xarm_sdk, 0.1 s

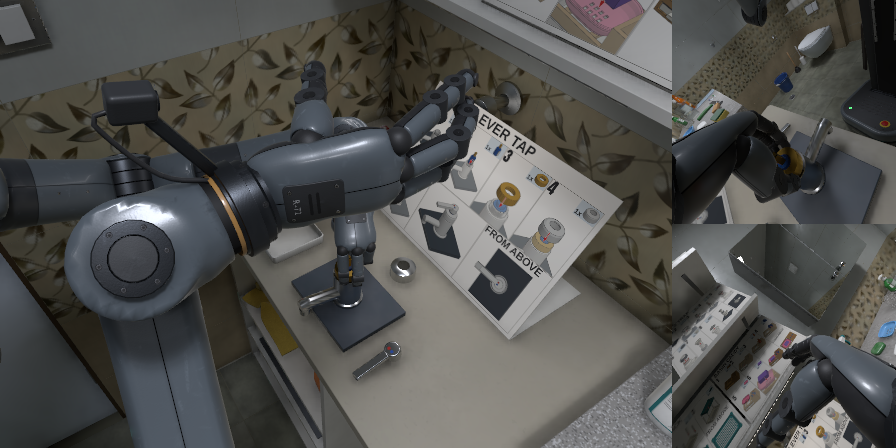R 537 76 579, 57 82 7, 82 -57 2, 96, tips 17 -13 122, 29 106 123, 6 107 125, -18 107 121. L 573 287 102, 1 -1 -100, 15 99 -1, 37, tips 18 -19 123, 26 -73 124, 6 -72 124, -14 -42 56. Camera 409 -247 780, 18 67 -72, 96 -26 0
right.set_servo_cartesian([536.6, 76.3, 578.7, 15.6, -85.6, -140.4])
right.set_gripper_position(850)
right.move_thumb(16.8, -12.6, 122.0)
right.move_index(29.1, 106.0, 123.5)
right.move_middle(5.6, 106.9, 124.6)
right.move_ring(-18.0, 106.8, 121.1)
left.set_servo_cartesian([573.5, 286.9, 101.9, -179.4, 0.7, 171.4])
left.set_gripper_position(325)
left.move_thumb(18.2, -19.3, 123.3)
left.move_index(25.9, -72.8, 124.2)
left.move_middle(5.6, -72.3, 124.5)
left.move_ring(-13.5, -42.5, 56.2)

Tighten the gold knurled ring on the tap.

right.set_servo_cartesian([535.9, 75.9, 579.1, 15.8, -85.6, -140.6])
left.set_servo_cartesian([572.5, 286.2, 101.8, -179.9, 0.4, 159.9])
left.set_gripper_position(194)
left.move_thumb(21.2, -54.4, 111.2)
left.move_index(24.9, -55.7, 119.4)
left.move_middle(5.6, -55.2, 118.6)
left.move_ring(-13.4, -42.4, 56.4)
